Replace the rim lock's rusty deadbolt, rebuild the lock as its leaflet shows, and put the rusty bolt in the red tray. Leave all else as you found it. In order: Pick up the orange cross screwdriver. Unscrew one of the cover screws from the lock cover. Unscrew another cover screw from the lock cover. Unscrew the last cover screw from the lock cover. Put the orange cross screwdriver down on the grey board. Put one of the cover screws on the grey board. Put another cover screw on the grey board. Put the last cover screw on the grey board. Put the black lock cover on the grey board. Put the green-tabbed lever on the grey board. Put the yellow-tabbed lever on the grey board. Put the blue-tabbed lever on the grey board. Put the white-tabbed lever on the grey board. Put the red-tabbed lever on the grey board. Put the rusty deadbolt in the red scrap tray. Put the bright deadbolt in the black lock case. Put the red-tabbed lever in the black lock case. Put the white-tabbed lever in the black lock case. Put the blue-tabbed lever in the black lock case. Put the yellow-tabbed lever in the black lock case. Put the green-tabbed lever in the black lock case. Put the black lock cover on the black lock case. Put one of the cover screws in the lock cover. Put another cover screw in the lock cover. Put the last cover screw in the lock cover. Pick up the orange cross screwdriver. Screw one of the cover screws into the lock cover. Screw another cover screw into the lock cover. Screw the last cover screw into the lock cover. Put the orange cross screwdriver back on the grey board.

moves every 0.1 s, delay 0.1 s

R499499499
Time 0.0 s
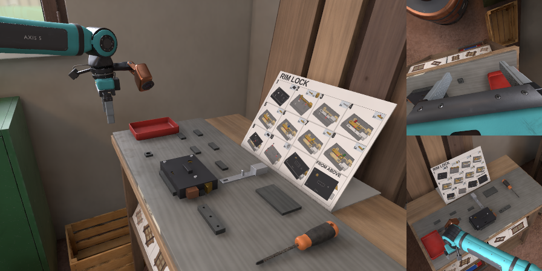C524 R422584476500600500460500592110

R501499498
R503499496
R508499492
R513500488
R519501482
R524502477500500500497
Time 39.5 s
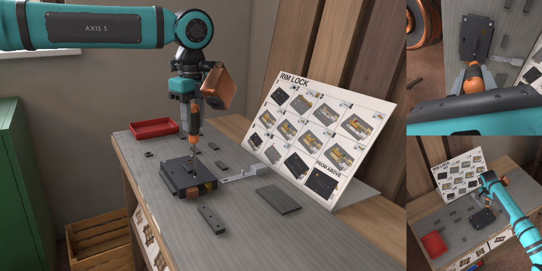C524 R493571421501600500566500575033

R498502500501498501500
hold
hold
hold
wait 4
R498502499501496501500
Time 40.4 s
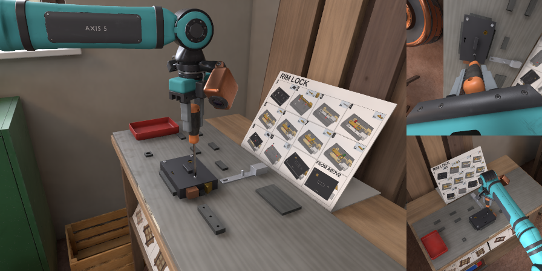C524 R493571421501600500563500577033

R498502499501491501500
R498502501500482501500
R498502500500474501500
R498502500500465501500
R498502499501459501500
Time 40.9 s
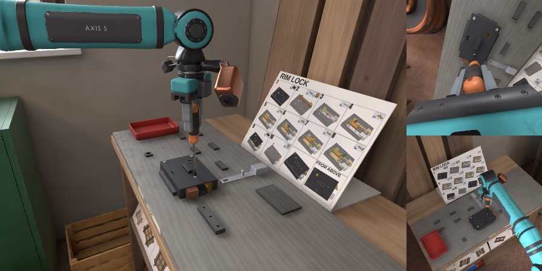C524 R493571421501600499544500590033

R498502499501456501500
R498503499501455501500
R498503499501455501500
R498503499501455501500
R498503498501455501500
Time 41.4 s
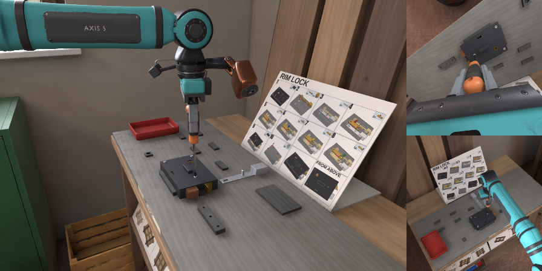C524 R492571420501600499479501598033

R500502499501455502500
R500503499501455502500
R499503500500455502500
R498503499501455501500
R498503499501455501500
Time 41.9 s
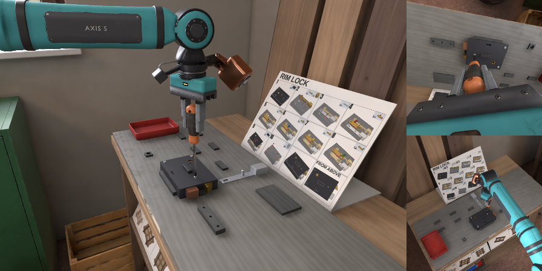C524 R493571420501600499422501562033

R499503500501455502500
R500503499501455502500
R500502500501455502500
R500502500501455502500
R500502501500455502500
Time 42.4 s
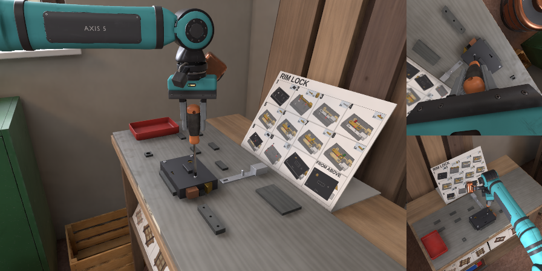C524 R493571419501600500400501499033

R500502501500455502500
R499502502500455502500
R499502502500455502500
R499502502500454502500
R500502500501454502500
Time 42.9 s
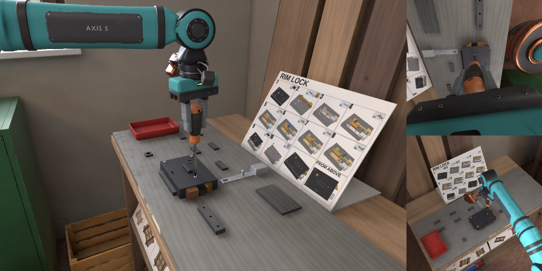C524 R494571420501600499424500436033

R499502500501455502500
R499502501500456502500
R498502501500459501500
R498502502499464501500
R498502501500473501500
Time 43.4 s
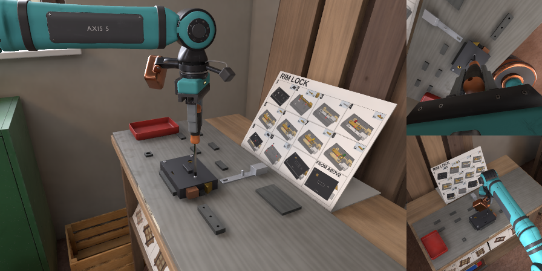C524 R494571420501600500480500402033

R499502500500482502500
R499502500500490502500
hold
hold
hold
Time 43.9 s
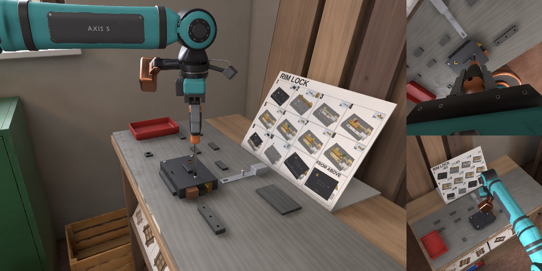C524 R494571420501600500501500400033

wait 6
R498500500
R498498500
R498496500
R499494500
hold
R499496500
hold
hold
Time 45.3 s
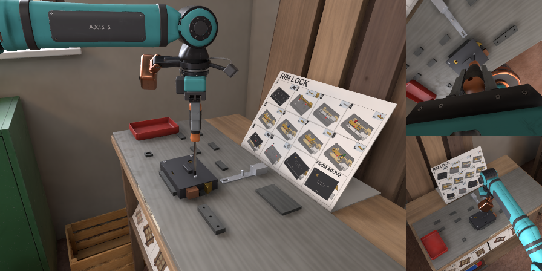C524 R494569420500600500501500400033

hold
R499499499500505500500
R499498499500511500500
R499498499500523500500
R499498499500534500500
R499498498500545500500
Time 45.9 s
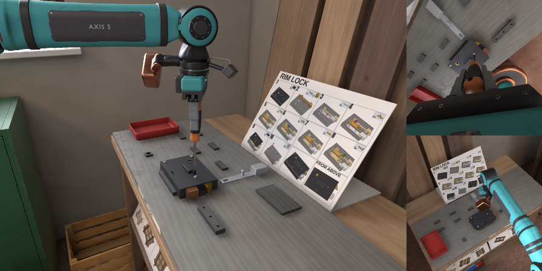C524 R494569420499600500483500401033

R497498498500553499500
R497498499500557499500
R497498499500558499500
R498499498501558500500
R498499498501559500500
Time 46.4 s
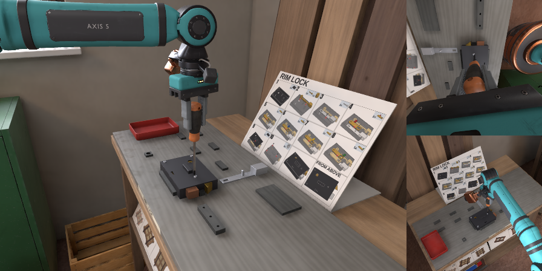C524 R494569419500600500416499445033

R496499500500559499500
R496498501500559499500
R496498501500559499500
R499497501500559500500
R498498501500559500500
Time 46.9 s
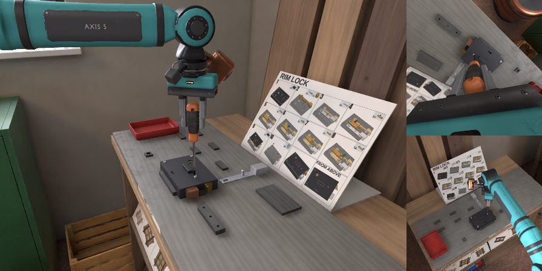C524 R493569419500600501405500533033

R498498502500559500500
R497498501500559500500
R498498501500559500500
R499499502499559500500
R499499502499559500500
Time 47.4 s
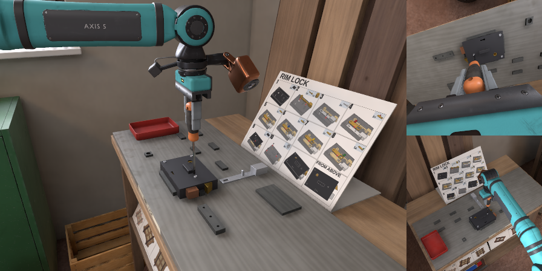C524 R492569420500600501468499595033

R499499502499559500500
R499499501500559500500
R499498501500559500500
R500498501500559500500
R500498501500559500500
